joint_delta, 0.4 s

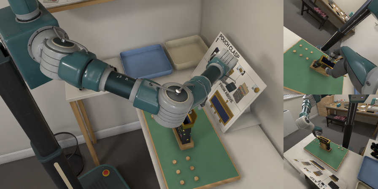R joints 62 55 -73 76 -79 108 43, 449 -328 252, 0 0 -100, -93 37 0, 27, tips 15 26 124, 24 68 125, 6 68 126, -10 40 66, -21 39 60. Torso joints 906. Base. Camera -58 -823 1066, 34 61 -72, 82 -57 -9

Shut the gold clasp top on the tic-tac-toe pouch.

R483491493487488481483501t500500500i500500500m500500500r500500500l501500499
